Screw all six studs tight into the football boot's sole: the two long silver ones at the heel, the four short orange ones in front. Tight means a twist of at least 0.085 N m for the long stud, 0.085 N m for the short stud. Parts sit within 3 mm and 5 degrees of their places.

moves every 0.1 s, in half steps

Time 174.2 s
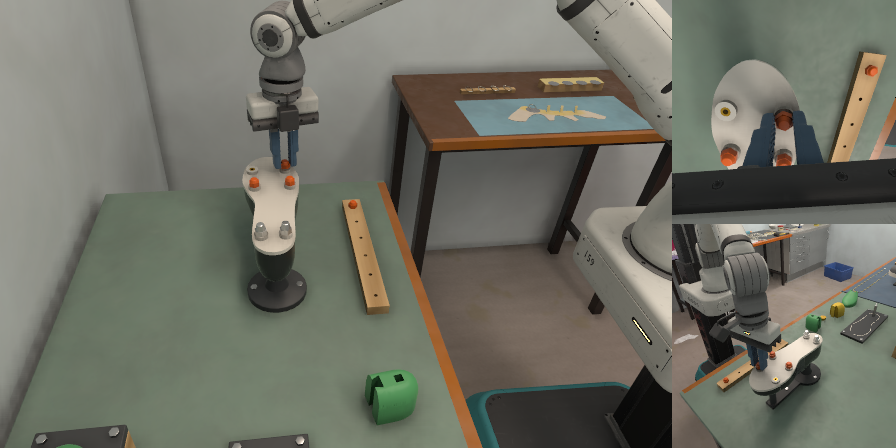C537 R478619448499600500597501523017e561523426

R500500500500622500500
R500500500500622500500
R500500500500622502500
R500500500500622502500
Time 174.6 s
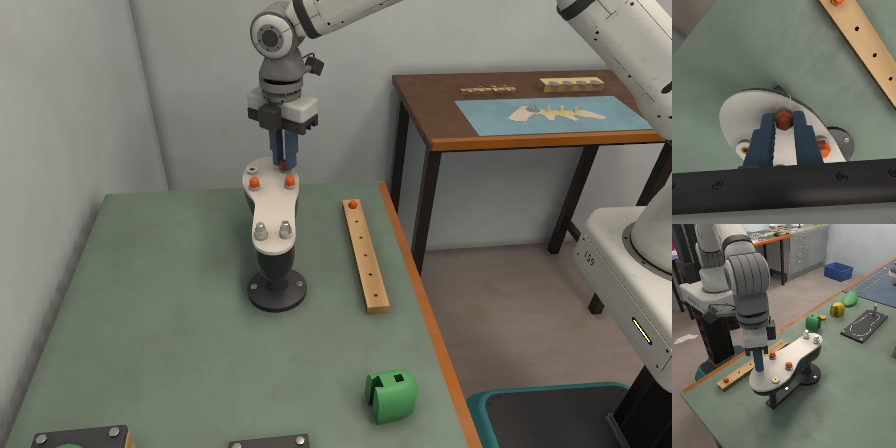C537 R478619448500600501580501440017e561523426

R500500500500622502500
R500498500500622500500
R500498500500622500500
R500498500500622502500
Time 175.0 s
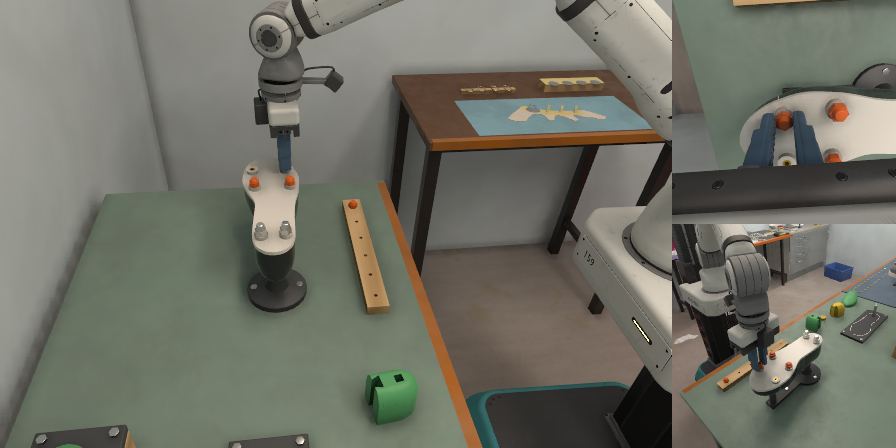C537 R478619448501600501505501400017e561523426

R500498500500622502500
R500498500500622502500
R500498500500620500500
R500498500500620500500
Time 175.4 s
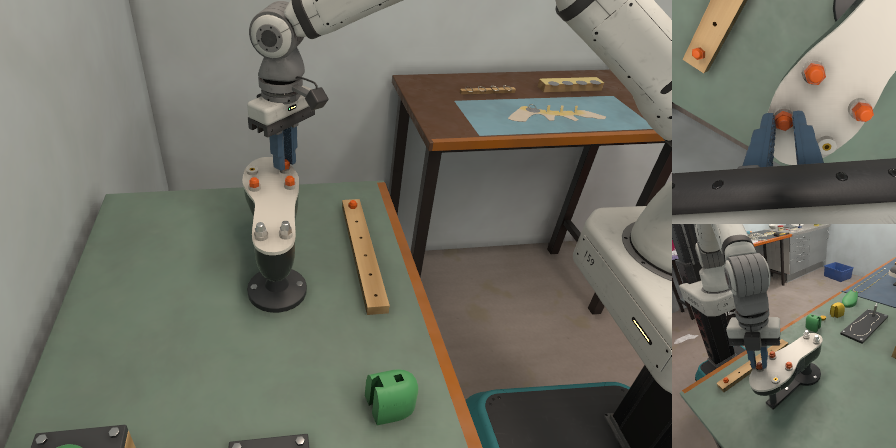C537 R478619448501600500427501432017e561523426

R500498500500622500500
R500498500500622502500
R500498500502622502500
R500498500500622500500
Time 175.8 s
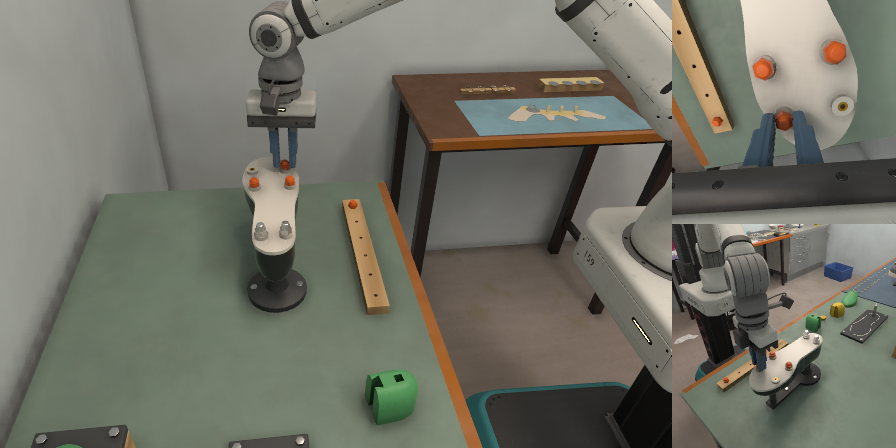C537 R478619448501600500401501512017e561523426

R500498500500622500500
R500498500500622502500
R500498500500622502500
R500498500500622500500
